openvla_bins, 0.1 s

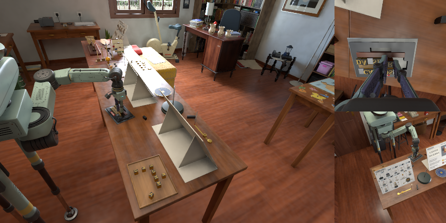R -306 -15 1146, -5 79 61, 63 50 -59, 14. Base. Camera 746, 6 -80 -60

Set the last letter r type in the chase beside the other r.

128 128 128 128 128 128 20 128 128 128
